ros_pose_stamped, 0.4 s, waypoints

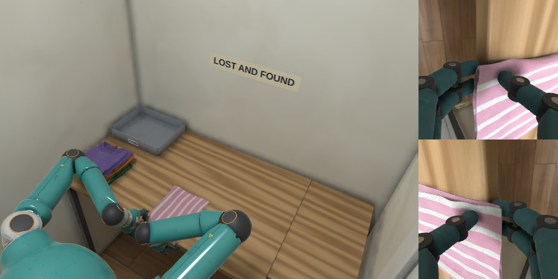R 430 -70 805, 53 0 -85, -85 0 -53, 13, tips 0 -20 145, 12 11 146, -12 10 146. L 430 70 805, 54 0 -84, 84 0 54, 19, tips 0 19 145, 12 -17 147, -12 -17 146. Base. Camera -133 -526 1885, 68 38 -63, 51 -86 4
right_pose: {position: {x: 0.4304, y: -0.0698, z: 0.8051}, orientation: {x: -0.680, y: 0.679, z: -0.194, w: 0.197}}
right_gripper: {position: 0.0130}
right_thumb: {thumb_x: 0.0000, thumb_y: -0.0195, thumb_z: 0.1452}
right_index: {index_x: 0.0115, index_y: 0.0109, index_z: 0.1457}
right_middle: {middle_x: -0.0115, middle_y: 0.0102, middle_z: 0.1461}
left_pose: {position: {x: 0.4305, y: 0.0700, z: 0.8049}, orientation: {x: 0.679, y: 0.679, z: 0.197, w: 0.198}}
left_gripper: {position: 0.0194}
left_thumb: {thumb_x: 0.0000, thumb_y: 0.0192, thumb_z: 0.1455}
left_index: {index_x: 0.0115, index_y: -0.0173, index_z: 0.1465}
left_middle: {middle_x: -0.0115, middle_y: -0.0173, middle_z: 0.1465}
base: {forward: 0.0000, left: 0.0000, turn_left: 0.000}

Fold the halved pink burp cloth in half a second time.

right_pose: {position: {x: 0.4237, y: -0.0699, z: 0.8051}, orientation: {x: -0.681, y: 0.679, z: -0.193, w: 0.195}}
right_gripper: {position: 0.0027}
right_thumb: {thumb_x: 0.0000, thumb_y: -0.0120, thumb_z: 0.1424}
right_index: {index_x: 0.0115, index_y: 0.0049, index_z: 0.1437}
right_middle: {middle_x: -0.0115, middle_y: 0.0033, middle_z: 0.1438}
left_pose: {position: {x: 0.4242, y: 0.0709, z: 0.8038}, orientation: {x: 0.679, y: 0.680, z: 0.196, w: 0.196}}
left_gripper: {position: 0.0142}
left_thumb: {thumb_x: 0.0000, thumb_y: 0.0153, thumb_z: 0.1445}
left_index: {index_x: 0.0115, index_y: -0.0154, index_z: 0.1455}
left_middle: {middle_x: -0.0115, middle_y: -0.0153, middle_z: 0.1455}
